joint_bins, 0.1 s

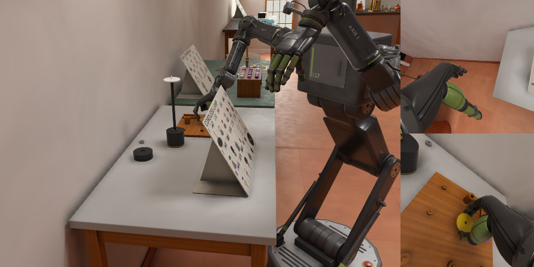R joints 39 104 -85 120 23 -49 113, 278 -543 43, 0 0 -100, 61 -80 0, 44, tips 15 17 124, 23 76 126, 6 76 126, -10 41 58, -21 40 53. L joints 87 30 -36 89 51 -114 33, 549 215 436, 0 0 -100, -100 0 0, 96, tips 15 12 123, 21 -106 124, 4 -106 125, -13 -107 122, -28 -104 102. Torso joints 423. Base. Camera 1267 873 708, -51 -76 -40, -82 57 -3

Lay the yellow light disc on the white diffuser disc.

128 128 128 128 128 128 128 77 128 128 128 128 128 128 128 128 128 128 128 128 128 128 128 128 128 128 128 128 128 128 255 128 128 128 128 128 128 128 128 128 128 128 128 128 128 128 128 128 128 128
